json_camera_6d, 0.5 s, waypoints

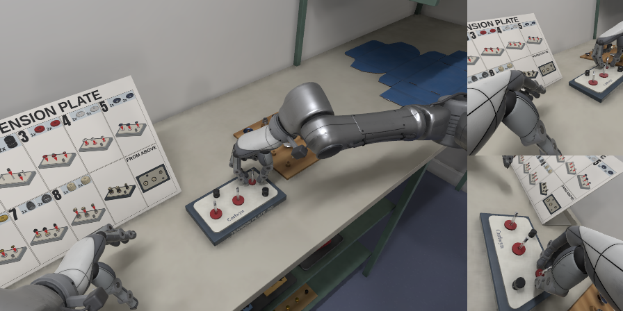R 43 53 757, 4 73 68, -97 -12 19, 19, tips 15 31 134, 26 64 135, 6 67 136, -11 44 65. L -185 201 564, 41 46 79, 32 74 -60, 104, tips 9 10 133, 25 -112 135, 6 -113 135, -11 -113 131. Base. Camera 601, -4 -73 -68
{"right": {"position": [0.043, 0.053, 0.757], "rotation": [-0.223, 0.671, -0.707, -0.974, -0.123, 0.190], "gripper": 0.019, "thumb": [0.015, 0.031, 0.134], "index": [0.026, 0.064, 0.135], "middle": [0.006, 0.067, 0.136], "ring": [-0.011, 0.044, 0.065]}, "left": {"position": [-0.185, 0.201, 0.564], "rotation": [0.855, -0.494, -0.156, 0.316, 0.736, -0.598], "gripper": 0.104, "thumb": [0.009, 0.010, 0.133], "index": [0.025, -0.112, 0.135], "middle": [0.006, -0.113, 0.135], "ring": [-0.011, -0.113, 0.131]}, "base": [0.000, 0.000, 0.000]}

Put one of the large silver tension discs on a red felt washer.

{"right": {"position": [0.043, 0.053, 0.757], "rotation": [-0.223, 0.671, -0.707, -0.974, -0.123, 0.191], "gripper": 0.028, "thumb": [0.015, 0.028, 0.134], "index": [0.026, 0.072, 0.135], "middle": [0.006, 0.072, 0.136], "ring": [-0.011, 0.043, 0.070]}, "left": {"position": [-0.185, 0.200, 0.564], "rotation": [0.855, -0.494, -0.156, 0.316, 0.736, -0.599], "gripper": 0.104, "thumb": [0.009, 0.010, 0.133], "index": [0.025, -0.112, 0.135], "middle": [0.006, -0.113, 0.135], "ring": [-0.011, -0.113, 0.131]}, "base": [0.000, 0.000, 0.000]}
